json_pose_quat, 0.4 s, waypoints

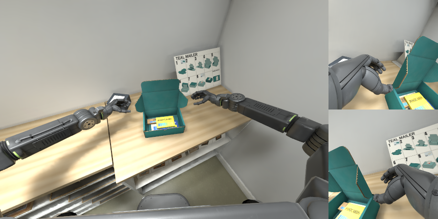R 583 -199 1015, 0 87 -49, 99 7 12, 40, tips 13 13 105, 17 66 105, 3 66 105, -10 67 102, -23 67 92. L 547 167 1013, 15 -87 -48, -99 -11 -11, 40, tips 13 -13 105, 18 -66 105, 3 -66 105, -11 -66 102, -24 -68 92. Base. Head -3 48. Camera 132 -4 1445, 67 -3 -74, -5 -100 0
{"right": {"position": [0.583, -0.199, 1.015], "rotation": [0.334, -0.567, -0.649, -0.381], "gripper": 0.040, "thumb": [0.013, 0.013, 0.105], "index": [0.017, 0.066, 0.105], "middle": [0.003, 0.066, 0.105], "ring": [-0.010, 0.067, 0.102], "little": [-0.023, 0.067, 0.092]}, "left": {"position": [0.547, 0.167, 1.013], "rotation": [0.303, 0.621, -0.594, 0.413], "gripper": 0.040, "thumb": [0.013, -0.013, 0.105], "index": [0.018, -0.066, 0.105], "middle": [0.003, -0.066, 0.105], "ring": [-0.011, -0.066, 0.102], "little": [-0.024, -0.068, 0.092]}, "base": [0.000, 0.000, 0.000], "head": [-0.052, 0.837]}

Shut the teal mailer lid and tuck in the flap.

{"right": {"position": [0.601, -0.183, 1.026], "rotation": [0.411, -0.557, -0.615, -0.377], "index": [0.017, 0.065, 0.105]}, "left": {"position": [0.570, 0.161, 1.026], "rotation": [0.377, 0.613, -0.559, 0.412], "middle": [0.003, -0.065, 0.105], "ring": [-0.011, -0.067, 0.102], "little": [-0.024, -0.069, 0.092]}, "head": [-0.055, 0.837]}
